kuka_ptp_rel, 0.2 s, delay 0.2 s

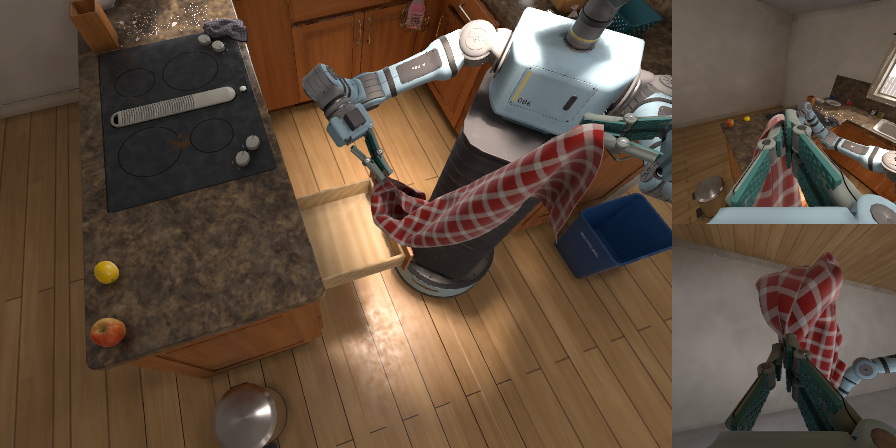R joints 51 47 84 104 -93 -40, 482 -275 1315, 41 84 -36, -90 44 0, 3. L joints 100 2 55 82 -98 162, 475 -1 1580, 9 -98 -17, -98 -11 13, 2. Torso joints 472. Camera 923 -159 1970, -39 -20 -90, -45 89 0

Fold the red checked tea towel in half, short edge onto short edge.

R: PTP_REL {A1 -5.10, A2 -0.08, A3 3.70, A4 -0.81, A5 3.98, A6 -0.37}
R: GRIP(0.3)
L: PTP_REL {A1 0.66, A2 -0.25, A3 -0.19, A4 0.02, A5 0.92, A6 0.72}
L: GRIP(0.0)
